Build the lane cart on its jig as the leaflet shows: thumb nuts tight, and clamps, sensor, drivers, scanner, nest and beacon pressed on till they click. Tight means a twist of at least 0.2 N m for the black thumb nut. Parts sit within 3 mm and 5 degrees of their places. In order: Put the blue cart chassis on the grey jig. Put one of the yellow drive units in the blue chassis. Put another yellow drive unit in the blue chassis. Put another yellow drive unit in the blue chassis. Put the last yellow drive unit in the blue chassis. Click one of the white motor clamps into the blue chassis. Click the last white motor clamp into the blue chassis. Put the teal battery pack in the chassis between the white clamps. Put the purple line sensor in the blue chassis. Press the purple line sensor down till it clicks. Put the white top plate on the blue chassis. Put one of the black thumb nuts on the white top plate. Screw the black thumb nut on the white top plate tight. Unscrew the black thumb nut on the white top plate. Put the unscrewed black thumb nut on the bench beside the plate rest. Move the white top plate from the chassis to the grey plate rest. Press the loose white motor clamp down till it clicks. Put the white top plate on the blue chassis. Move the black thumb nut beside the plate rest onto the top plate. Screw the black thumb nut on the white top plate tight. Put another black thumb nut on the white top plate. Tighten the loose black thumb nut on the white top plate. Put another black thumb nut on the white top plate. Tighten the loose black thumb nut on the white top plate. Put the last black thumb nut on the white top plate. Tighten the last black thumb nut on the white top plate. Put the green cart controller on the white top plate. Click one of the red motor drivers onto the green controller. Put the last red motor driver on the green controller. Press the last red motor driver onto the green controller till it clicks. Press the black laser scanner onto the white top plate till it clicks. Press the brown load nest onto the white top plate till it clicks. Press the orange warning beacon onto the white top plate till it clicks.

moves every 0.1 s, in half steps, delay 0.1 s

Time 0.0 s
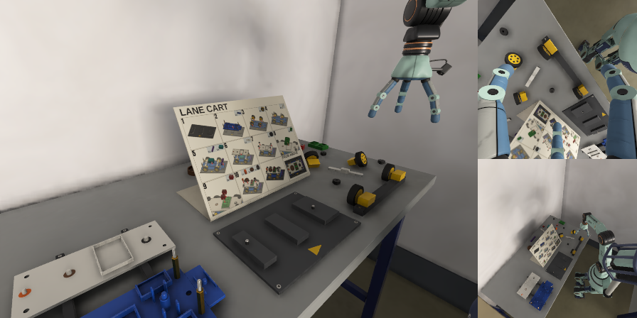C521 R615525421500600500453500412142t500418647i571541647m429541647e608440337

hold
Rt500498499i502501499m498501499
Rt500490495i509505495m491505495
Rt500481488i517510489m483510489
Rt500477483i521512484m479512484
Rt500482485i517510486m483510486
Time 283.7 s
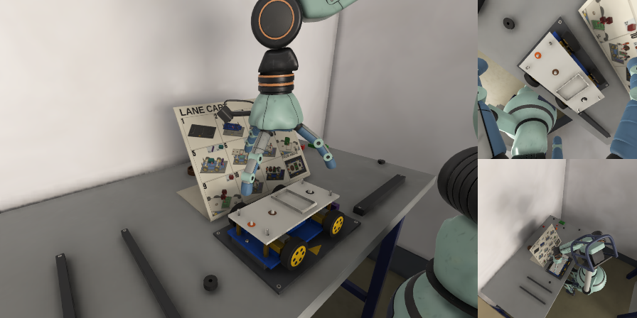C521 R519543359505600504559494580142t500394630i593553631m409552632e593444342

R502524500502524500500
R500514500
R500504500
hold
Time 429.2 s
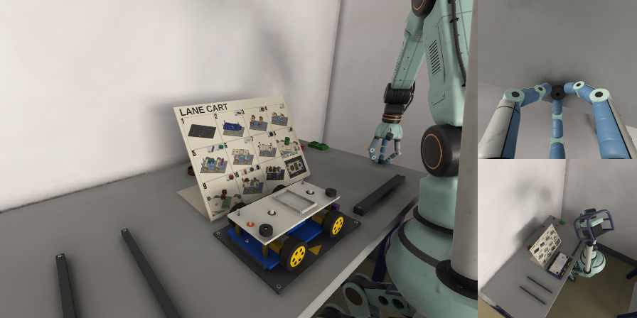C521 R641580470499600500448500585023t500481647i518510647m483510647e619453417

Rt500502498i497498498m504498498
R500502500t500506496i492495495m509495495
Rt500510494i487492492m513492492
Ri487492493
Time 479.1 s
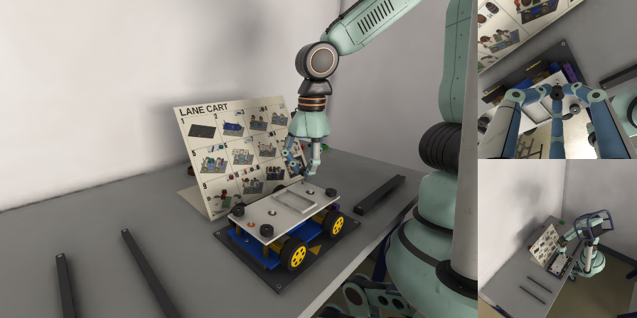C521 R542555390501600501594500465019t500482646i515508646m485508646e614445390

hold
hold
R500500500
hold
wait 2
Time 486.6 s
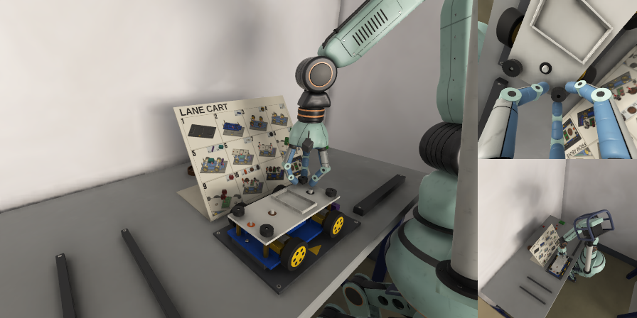C521 R542561391500600500423500564032t500476647i521512647m479512647e611445390

R500500502500382500500
R500500502500380500500
R498500502500384500500
R498500502500384500500
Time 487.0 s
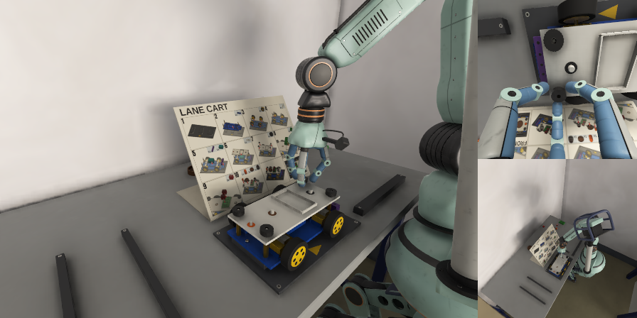C521 R542561391500600500405500469032t500476647i521512647m479512647e611445390

R500500500500384498500
R500500500500384498500
R498500500500382500500
R498500500500382500500
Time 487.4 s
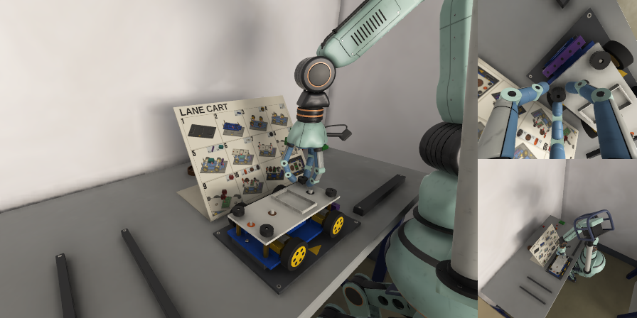C521 R542561392500600500453500412032t500476647i521512647m479512647e610445390

R498500500500382500500
R498500500500384500500
R498500500500384500500
R498500500500384500500
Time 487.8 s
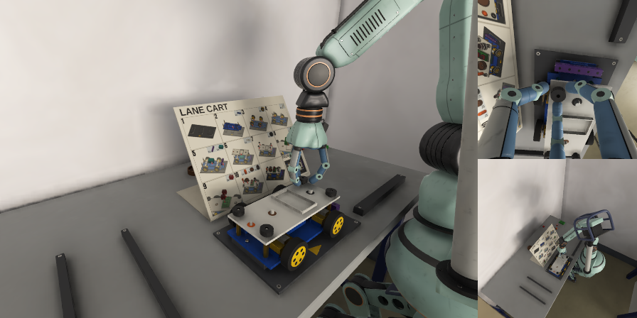C521 R542561391500600500540500408032t500476647i521512647m479512647e610445390

R498500498500382500500
R500500498500390500500
R500500500500430500500
R500500500
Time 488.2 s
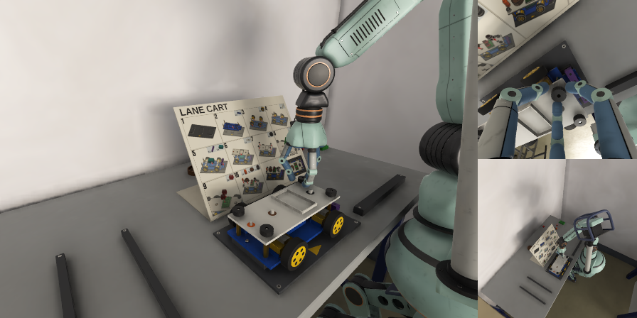C521 R541561391500600500595500470032t500476647i521512647m479512647e610445390

hold
hold
R500498500500504500500t500506500i495498500m505497500
R500498500500508500500
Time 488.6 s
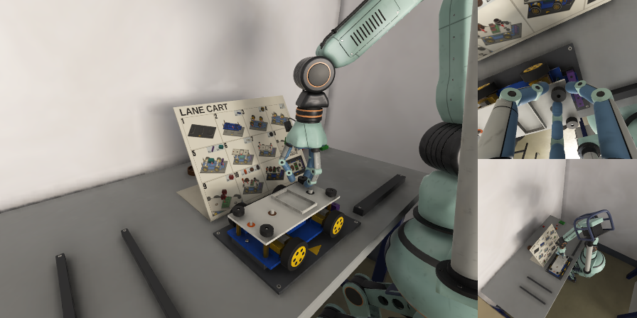C521 R541561391500600500598500481032t500476647i521512647m479512647e610445390

R500498500500510500500t500506500i495497500m505497500
R500500500500510500500t500506500i499499500m505497500
R500500500500512500500t500506499i499500499m501500499
R500500500500524500500t500503499i494497498m504498498
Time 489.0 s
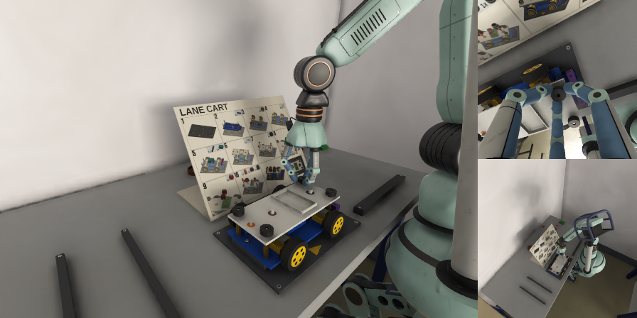C521 R541561391500600500597500474022t500483647i518510648m483510647e610445390

R502500502500560500500t500507496i488494494m510494494
R502500502500596500500t500509495i485492493m513491493
R502500502500614500500t500510495i485493493m514491493
R502500500500614500500t500511495i484492492m515491492
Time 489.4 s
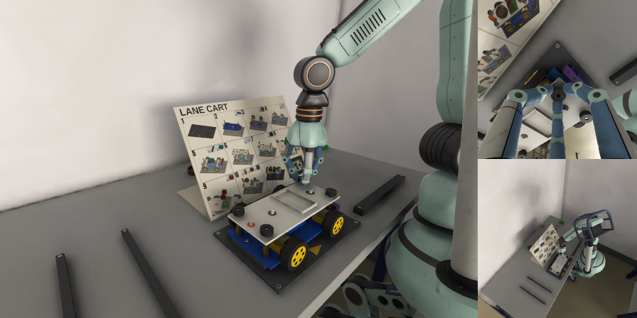C521 R541561391500600500576500435019t500484647i517509647m484510646e610445390

R502500500500616500500t500512494i482491491m516490491
R502500500500618500500m517489491
R502500500500620500500
R502500500500616500500
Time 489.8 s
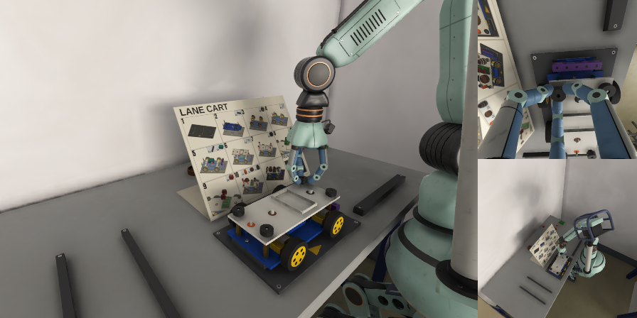C521 R542561392500600500499500400019t500484646i516509647m485509646e610445390

R502500498500616500500
R502500498500618500500
R502500498500614500500
R502500498500616500500
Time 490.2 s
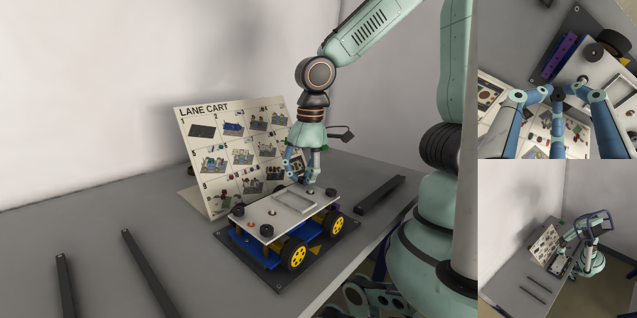C521 R542561391500600500422500437018t500484646i516509647m485509647e611445390

R500500498500618500500
R500500498500616500500
R500500498500618500500
R500500498500620500500
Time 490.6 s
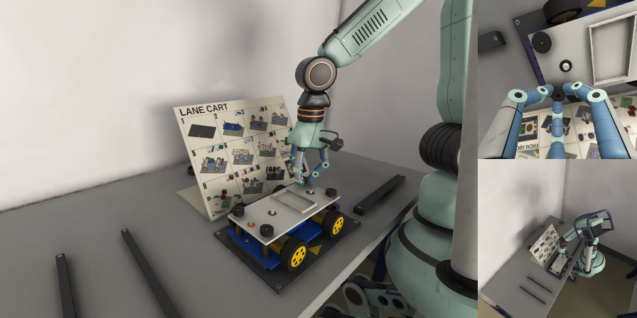C521 R542561391500600500405500530018t500484646i516509647m485509647e611445390

R500500498500618500500
R498500498500616500500
R498500498500618500500
R498500498500618500500
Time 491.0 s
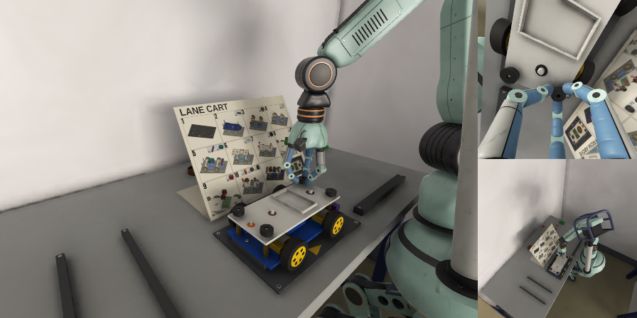C521 R542561391500600500453500588018t500484646i516509647m485509647e610445390

R498500500500618500500
R498500500500616500500t500512494i482492490m517489490
R498500500502616500500
R498500500502616500500
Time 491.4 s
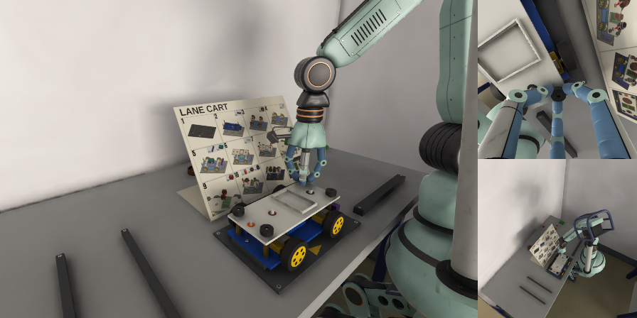C521 R542561391500600500540500592018t500485646i516509647m485509647e610445390

R498500502500616500500
R500500502500608502500
R500500500500566500500
R500500500500524500500
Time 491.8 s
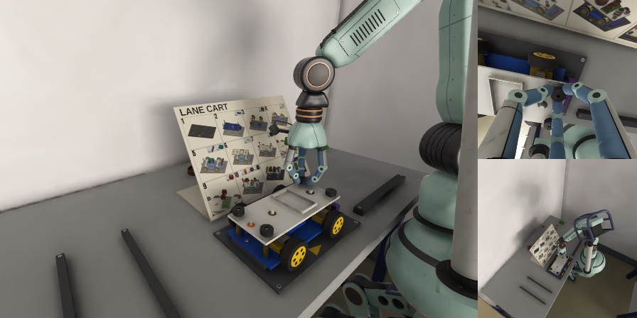C521 R541561391500600500597500524018t500484646i516509647m485509647e610445390

hold
hold
R500500500500496500500t500506497i491496496m509495496
R500500500500492500500t500501500i499500500m501500500
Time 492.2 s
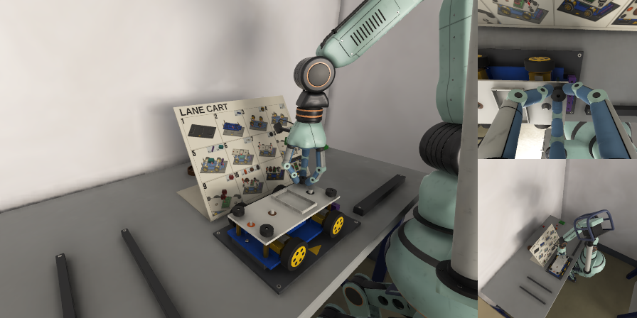C521 R541561391500600500598500520018t500484646i516509647m485509647e610445390

R500500500500486500500t500498500i502501500m498501500
R500500500500476500500t500496500i503502500m497502500
R500500498500440500500t500493499i505503499m495503499
R500500498500404500500t500494500
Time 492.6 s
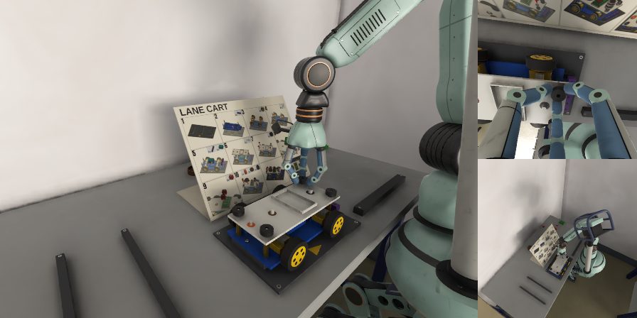C521 R541561391500600500593500536025t500481647i519511647m482510647e610445390

R500500498500386500500i502501500m498502500
R502500500500384500500
R502500500500380500500i499499500
R502500500500384500500
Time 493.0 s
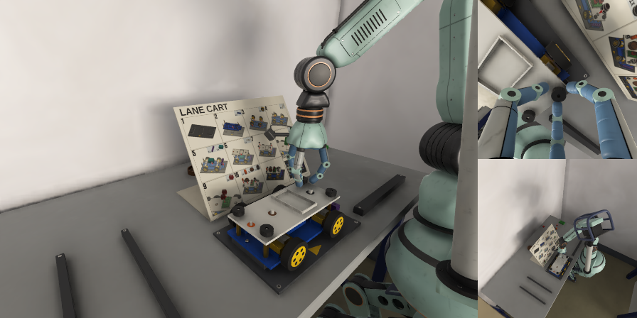C521 R542561391500600500544500590033t500476647i522513647m479512647e610445390

R502500500500384500500m500499500
R502500500500384500500
R502500500500382498500
R502500502500382498500
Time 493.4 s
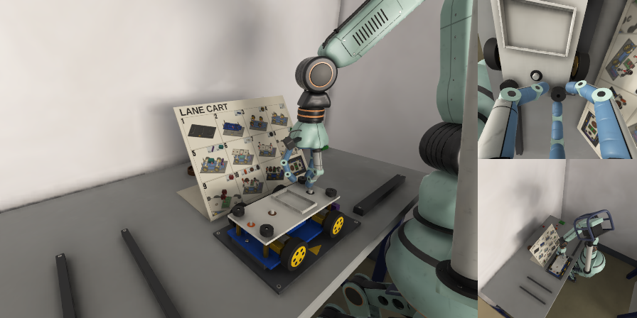C521 R542561391500600500458499591032t500476647i521512646m479512647e611445390

R500500502498382500500
R500500502498384500500
R500500502500384500500
R500500502500382500500
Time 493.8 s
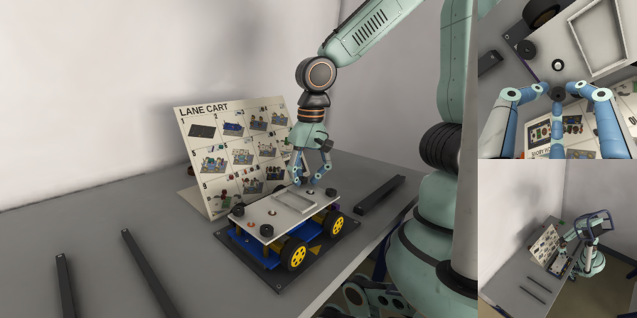C521 R542561391500600500403500524032t500476647i521512646m479512647e611445390

R500500502500382500500
R500500502500384500500
R498500500500382500500
R498500500500384500500
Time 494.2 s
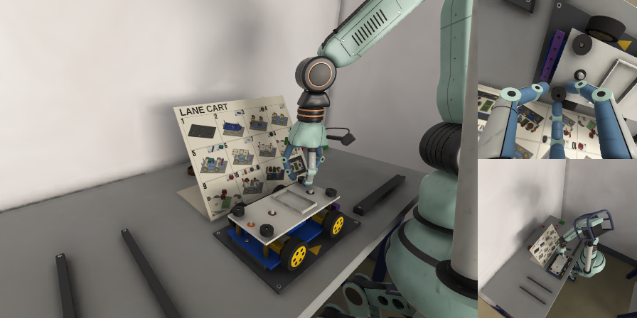C521 R542561392500600500421500439032t500476647i521512646m479512647e611445390

R498500500500382500500
R498500502500382500500
R498500500502382500500
R498500500502382500500
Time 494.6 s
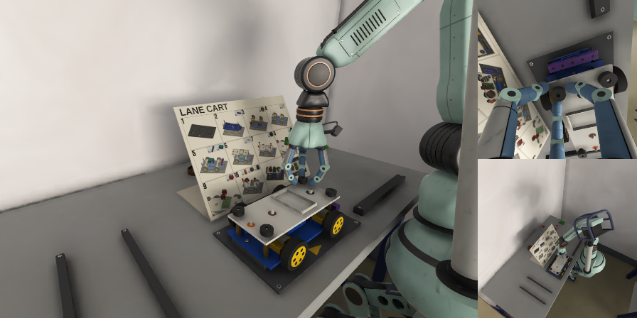C521 R542561392500600500497500400032t500476647i521512646m479512647e610445390

R500500498500384500500
R500500498500384500500
R498500500500384500500
R498500500500392500500
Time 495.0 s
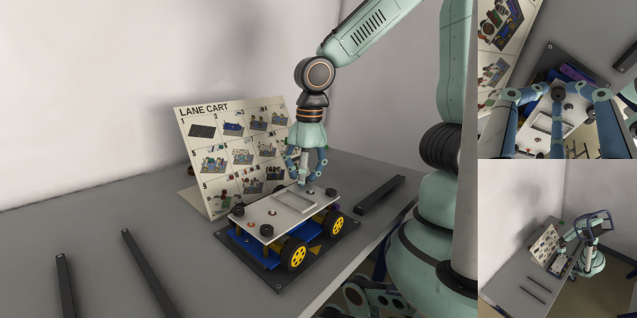C521 R541561391500600500576500435032t500476647i521512646m479512647e610445390

R500500500500432500500
R500500498500476500500
hold
R500500500
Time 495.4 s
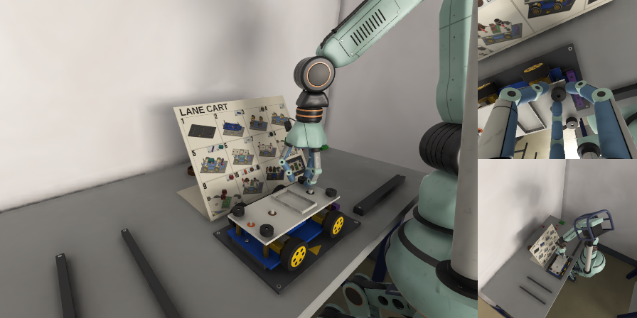C521 R541561391500600500598500482032t500476647i521512646m479512647e610445390

R500500502500502500500t500505500i496498500m505498500
R500500500500506500500
R500500500500508500500t500505500i496498500m505498500
R500500500500508500500t500505500i498499500m505497500
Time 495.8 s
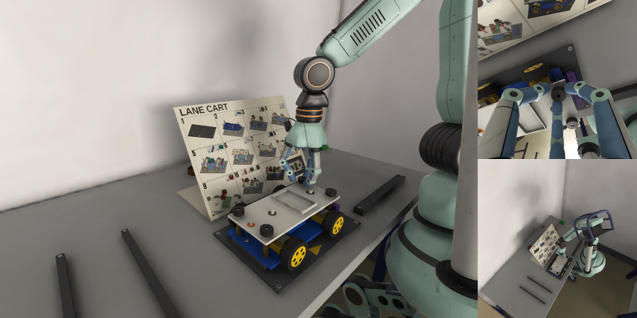C521 R541561391500600500598500479025t500480647i518511647m483510647e610445390

R500500500500510500500t500505500i500500499m501499500
R500500500500514500500t500505500i501500500
R500500500500524500500t500503498i495497498m506497497
R502500502500558500500t500507496i488494495m512493494
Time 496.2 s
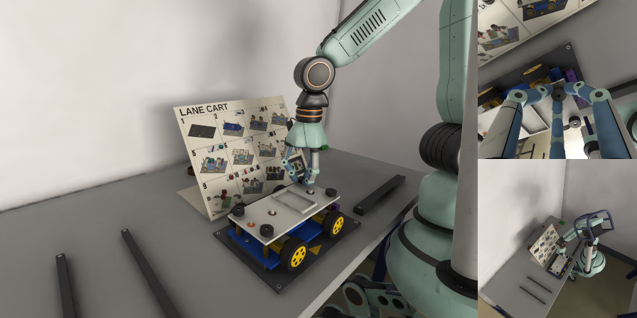C521 R541561391500600500595500470022t500484647i519510647m483510647e610445390

R502500502500596500500t500511493i482491491m518489490
R502500502500612500500t500512494
R502500502500616500500
R502500500500620500500
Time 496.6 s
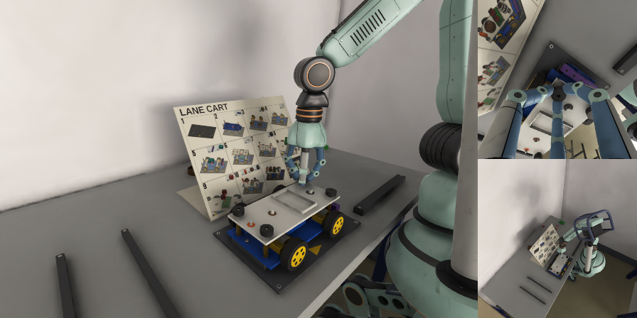C521 R541561391500600500562500422019t500485646i517509646m485509647e610445390

R502500500500618500500m517489490
R502498500500616500500
R504498501500616500500
R502500498500618500500
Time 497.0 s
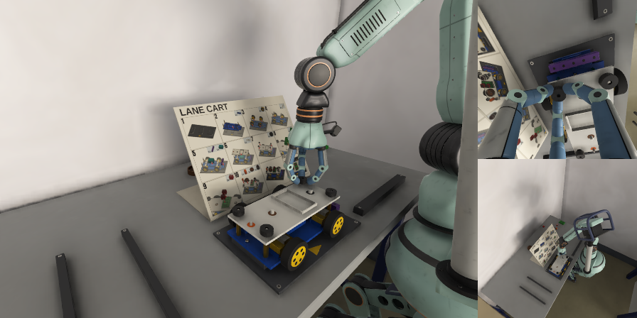C521 R542561392500600500478500402019t500484646i517509646m485509647e610445390

R502500498500616500500
R502500498500616500500
R502500498500616500500
R500500498500616500500i483493492
